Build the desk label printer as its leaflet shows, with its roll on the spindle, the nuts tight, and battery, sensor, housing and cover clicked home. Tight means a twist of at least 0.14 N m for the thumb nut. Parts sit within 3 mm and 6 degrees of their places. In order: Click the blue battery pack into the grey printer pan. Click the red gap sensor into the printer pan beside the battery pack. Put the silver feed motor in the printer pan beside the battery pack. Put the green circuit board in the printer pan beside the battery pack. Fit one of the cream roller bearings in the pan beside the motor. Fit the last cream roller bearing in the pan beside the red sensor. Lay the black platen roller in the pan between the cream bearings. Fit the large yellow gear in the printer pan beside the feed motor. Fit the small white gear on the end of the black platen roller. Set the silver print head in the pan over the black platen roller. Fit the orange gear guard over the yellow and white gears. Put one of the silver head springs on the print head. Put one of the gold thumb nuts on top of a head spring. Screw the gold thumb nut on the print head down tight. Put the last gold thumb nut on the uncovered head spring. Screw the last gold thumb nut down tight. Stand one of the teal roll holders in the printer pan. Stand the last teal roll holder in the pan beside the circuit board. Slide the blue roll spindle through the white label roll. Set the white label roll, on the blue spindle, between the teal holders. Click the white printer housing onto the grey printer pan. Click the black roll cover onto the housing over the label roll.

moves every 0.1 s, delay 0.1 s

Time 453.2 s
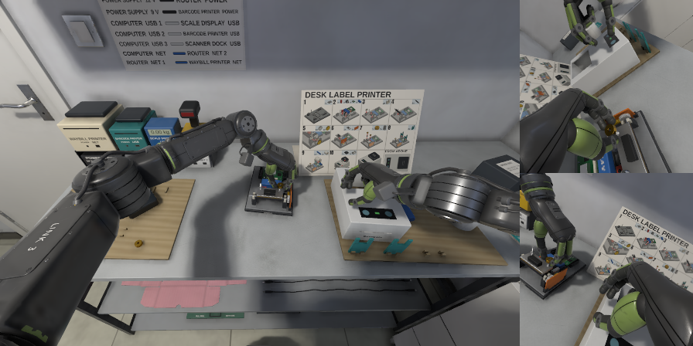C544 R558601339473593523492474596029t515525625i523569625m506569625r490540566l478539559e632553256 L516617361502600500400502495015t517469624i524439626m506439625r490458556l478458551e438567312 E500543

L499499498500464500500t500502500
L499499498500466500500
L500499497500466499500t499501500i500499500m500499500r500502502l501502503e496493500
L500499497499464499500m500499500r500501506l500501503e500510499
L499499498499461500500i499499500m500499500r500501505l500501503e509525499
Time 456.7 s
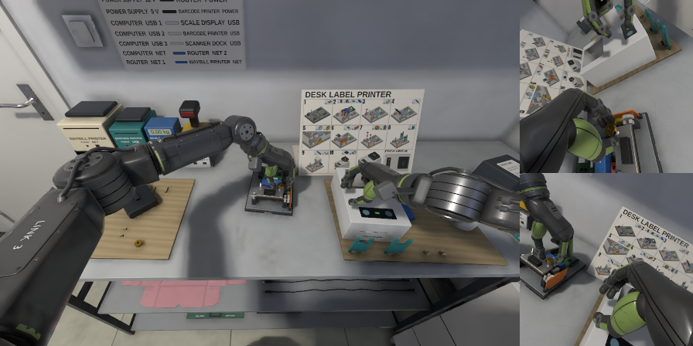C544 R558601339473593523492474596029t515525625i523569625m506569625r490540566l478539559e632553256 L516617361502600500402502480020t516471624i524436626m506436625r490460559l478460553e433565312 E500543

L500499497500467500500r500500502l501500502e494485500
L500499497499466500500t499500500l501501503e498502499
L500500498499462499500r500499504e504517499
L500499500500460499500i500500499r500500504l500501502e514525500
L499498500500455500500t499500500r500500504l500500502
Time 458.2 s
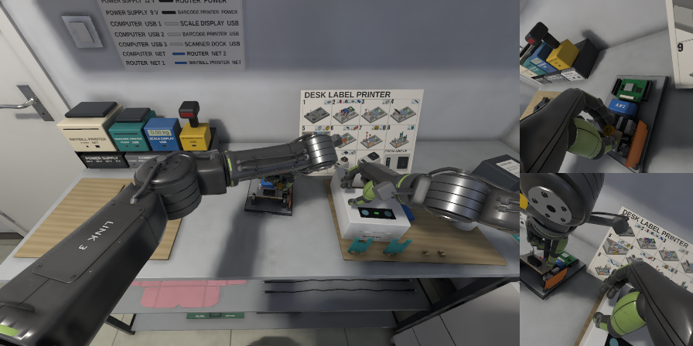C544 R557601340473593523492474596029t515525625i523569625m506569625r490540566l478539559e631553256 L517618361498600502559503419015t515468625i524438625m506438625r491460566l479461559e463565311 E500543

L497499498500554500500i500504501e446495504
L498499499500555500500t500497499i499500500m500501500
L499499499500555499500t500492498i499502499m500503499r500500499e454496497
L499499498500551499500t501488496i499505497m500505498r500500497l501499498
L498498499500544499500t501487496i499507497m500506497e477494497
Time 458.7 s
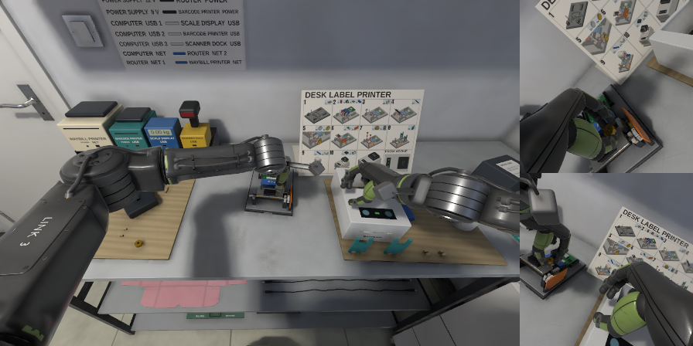C544 R558601340473593523492474596029t515525625i523569625m506569625r490540566l478539559e632553256 L517618360500600502463502407014t516468624i524439626m506438625r491460566l479461559e436563312 E500543

L499498500499540499500t500489497m500505498r500500497l501499497
L499498500500538499500i498508498r500500497
L499498500500536499500l500500498
L499497501500535499500i499507498r500500497l500500498
L499498501500537499500l500500498
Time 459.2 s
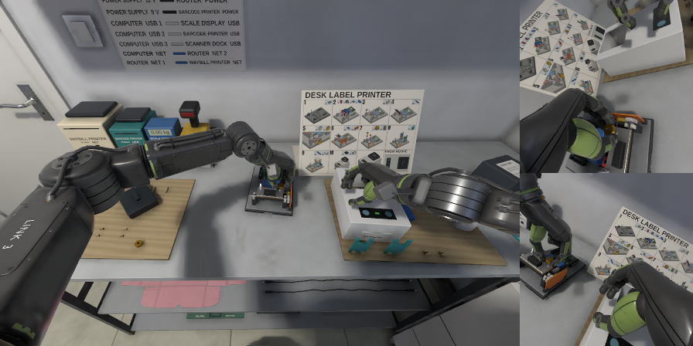C544 R558601339473593523492474596029t515525625i523569625m506569625r490540566l478539559e632553256 L517618360501600500410501456012t516467624i524440625m506439625r491460561l479460555e429563311 E500543

L499498501501538499500r499500497l500499498
L499498500501536499500
L499498499500523499500t499489497r500499498l500499498
hold
hold
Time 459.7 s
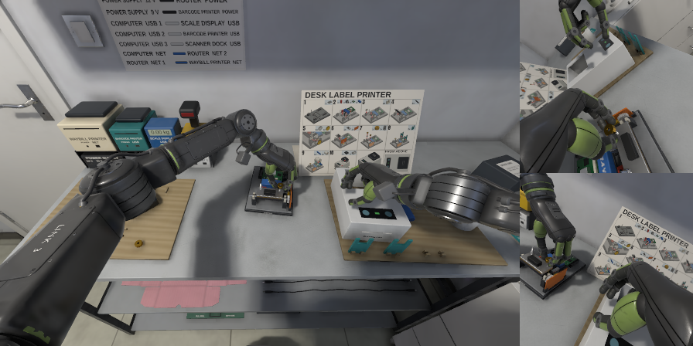C544 R558601339473593523492474596029t515525625i523569625m506569625r490540566l478539559e632553256 L516618361503600499401503510012t516467624i524440625m506440624r490459558l478459552e440569312 E500543

Lt498493497i499505498m500502499r499499499l500499499
hold
Lt499493498r499499499
L500497500r500498499
hold
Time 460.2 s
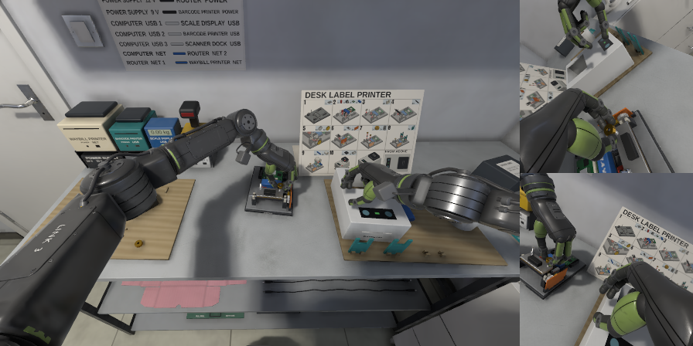C544 R558601339473593523492474596029t515525625i523569625m506569625r490540566l478539559e632553256 L517618361503600499401503510013t515467624i524440625m506439625r490458556l478458551e441569312 E500543

hold
L499497499501502500500i499504499
L500497500501500500500t500498500i500501500m500501500
L500497500500485500500t500501500i500499500m500499500r500501500e485491500
L499498499500469500500t500503500i500497500m500496500
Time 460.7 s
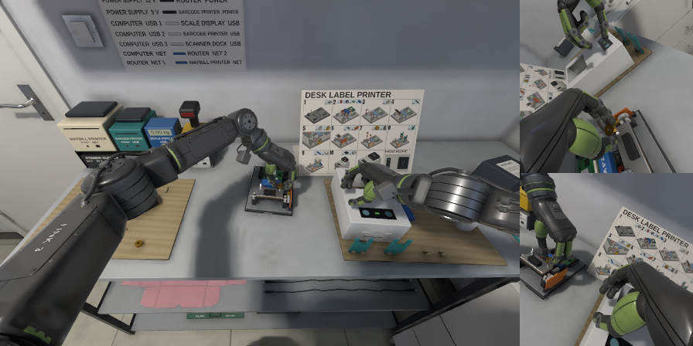C544 R558601339473593523492474596029t515525625i523569625m506569625r490540566l478539559e632553256 L517617361502600500401502511013t516468624i524440625m506439624r490457556l478458551e441568312 E500543

L498499498500463500500t499502499i500496500m500496500
L499499498500464500500
L500499498500466499500i500498500r500500502l500501501
L500499497499467499500t500501500m500499500r500501504l501502503e496491500
L499500497499464500500i499499500m500499501r500503504l501503504e503510500
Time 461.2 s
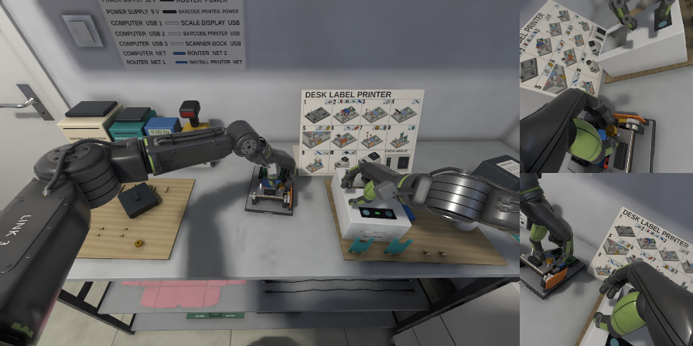C544 R558601340473593523492474596029t515525625i523569625m506569625r490540566l478539559e632553256 L517617361502600501416502445021t515471624i524435625m506436624r490458557l478459552e430560312 E500543

L499499498500461500500m500499501r500501506l501501505e508524499
L499499499500457500500l500501504e517523500
L499499500500451500500l500500503
L501499500500447500500r500500502
L501499499500445501500r500500502l500500502e551498503
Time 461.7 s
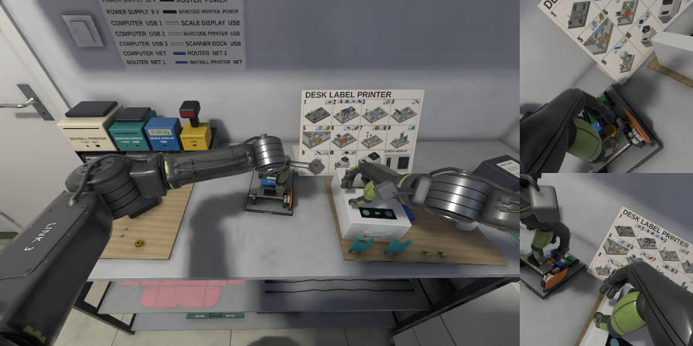C544 R558601340473593523492474596029t515525625i523569625m506569625r490540566l478539559e632553256 L517617361501600502483502402022t515472624i523435625m507435625r490459564l479461558e436567312 E500543

L500500498499444501500
L499499499499444501500e561496495
L499499498499451501500t500496500i500505500m500505500r500500501e556490492
L499498498500471501500
L498499498500497501500t500496500i500505500m500506500
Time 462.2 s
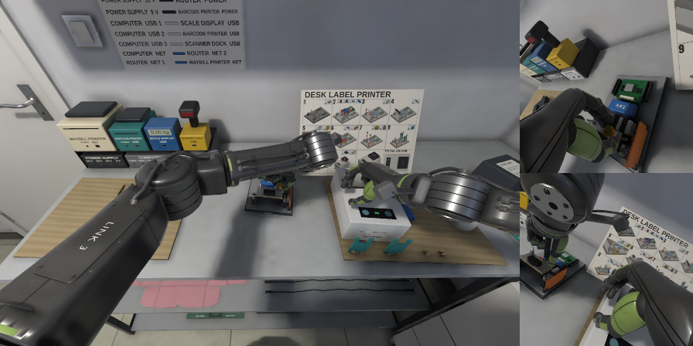C544 R557601340473593523492474596029t515525625i523569625m506569625r490540566l478539559e631553256 L517617361499600502567502425021t515471624i523436625m507435625r490459566l478461560e464565311 E500543

L498500498500526500500t500497500i500505500m500500499
L498499498500546500500t500501500i500505500e453495509
L497499498500553500500i500505500
L497499498500555500500t499497499i500501499m500503499e447496502
L499499498499555500500t500490498i499503498m500505499r500500498l501500499
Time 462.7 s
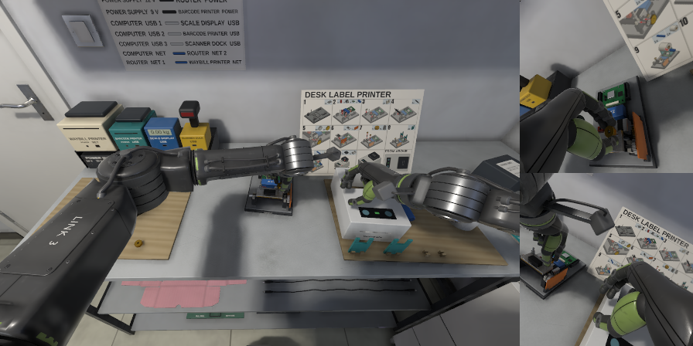C544 R557601339473593523492474596029t515525625i523569625m506569625r490540566l478539559e632553256 L517617361500600503513503401016t516470624i524442626m507437625r490459566l478461560e449564313 E500543

L499499498500553500500t500486496i499505497m499507498r500500497l501500497e460498496
L498499499500547499500t500487496i498507497e469493496
L498499500500542499500r500500497l501500497
L498499500500539499500i498508498r500500497l501499497
L498498501500537499500t499489497
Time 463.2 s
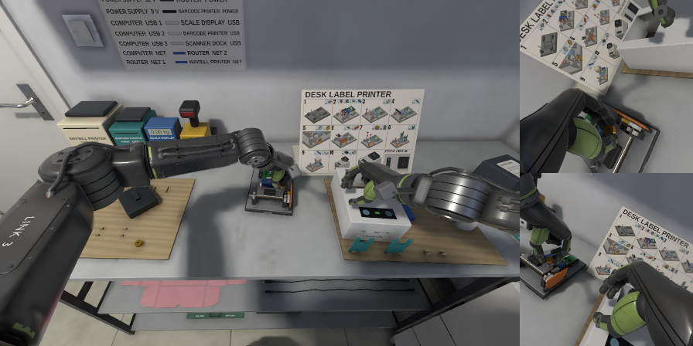C544 R558601340473593523492474596029t515525625i523569625m506569625r490540566l478539559e632553256 L517617360501600501430501429012t517467624i523441625m506440625r490460562l479461556e430561312 E500543

L498498501500535499500r500500497l500500498
L499499501500536499500i499509497l500500498
L499499502500538499500r500499497l500500498
L499499502500539499500
L499498501500531499500t499494498i499504498m500502499r500500499
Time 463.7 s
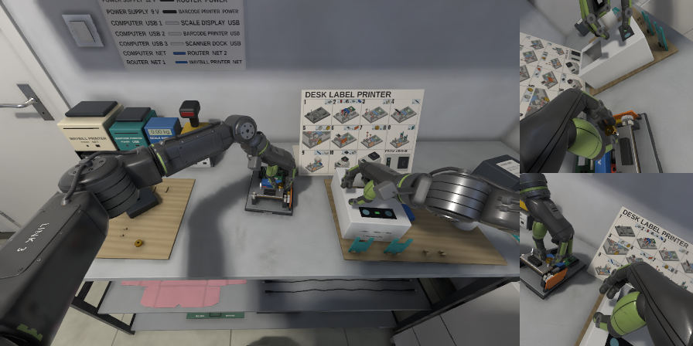C544 R558600340473593523492474596029t515525625i523569625m506569625r490540566l478539559e632553256 L517617361502600500400502490012t517467624i524441626m506441624r490459558l479460553e434567312 E500543

L499499500500516499500t499500500i499500500m500499500r500501501l500500501
L499499501500496500500t500502500i499497500m500497500e497494500
L499498500500476500500t499504500i499496500m500495500e478490500
L498498499500465500500i500496500m500496500r500500501
L499499498500463500500e478483499
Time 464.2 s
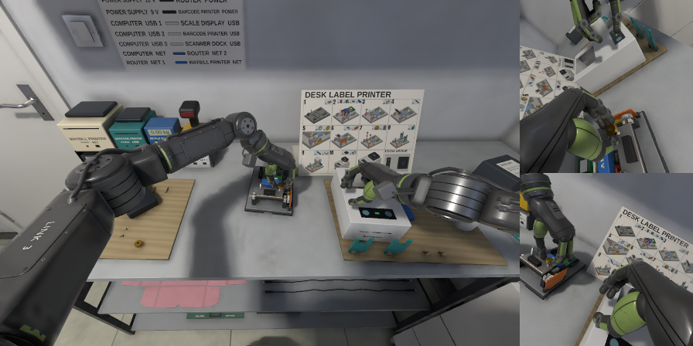C544 R558601340473593523492474596029t515525625i523569625m506569625r490540566l478539559e632553256 L516617361502600500401502488019t517471624i523437626m506437624r491460559l479460553e437566312 E500543

L500499498500465499500
L500498497500467499500i500498500r500500502l500500502e493486500
L500499497499466500500t499500500m500499501l500501504e500502500
L500499498499462500500e507518500
L500499499500459500500r500500502l500500504e514524500
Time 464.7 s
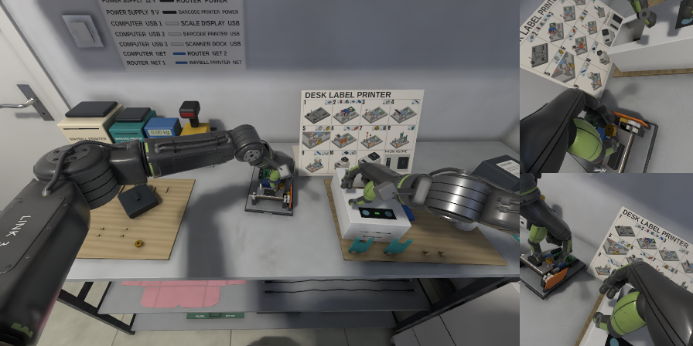C544 R558601340473593523492474596029t515525625i523569625m506569625r490540566l478539559e632553256 L517617360501600501424502435022t516472624i524434626m506435625r491460561l479461555e429560312 E500543

L499499500500454500500l500500502
L500499500500449500500m501500500r500500502
L500499500500446501500r500500502l500500501
L500499499500445501500e554500501
L500499499500444501500r499500502
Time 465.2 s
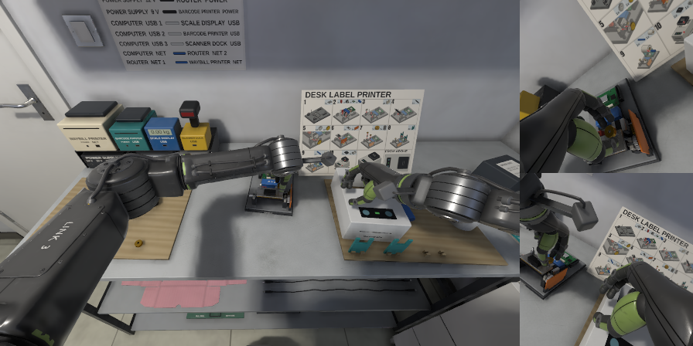C544 R558601340473593523492474596029t515525625i523569625m506569625r490540566l478539559e632553256 L517617361500600502513502401023t515472624i524434626m507435625r491460564l478461559e443567312 E500543

L499499498499445501500t500498500i500504500m500503500e561493493
L499500497499461501500t500495500i500506500m500505500
L499498498500483501500i500507500m500505500r500500501e524494496
L498499498500511500500t499496500i500507500l501500500
L498499498500537500500t499501500i500507499m500500499
